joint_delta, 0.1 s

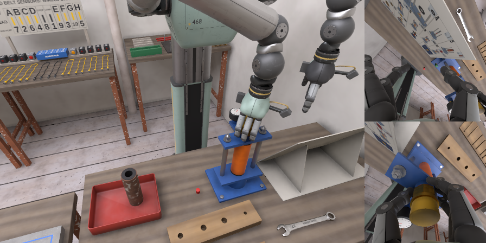R joints 108 2 -119 96 -63 17 -133, 478 10 275, -3 -5 -100, 72 -70 2, 43, tips 0 -33 145, 23 11 147, 0 28 146, -23 19 147. L joints 121 46 -126 123 -68 11 -62, 448 244 329, 0 0 -100, 71 -70 -1, 65, tips 0 42 145, 23 -103 129, 0 -40 147, -23 -103 129. Torso joints 852. Base. Camera 922 -317 734, -76 19 -62, 26 97 -3

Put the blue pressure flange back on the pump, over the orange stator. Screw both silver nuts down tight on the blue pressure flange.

R500500500500500501500519t500488500i500516499m500510500r500516499 L501500500500500500500499t500500500i500499500m500500501r500500499 B500500500
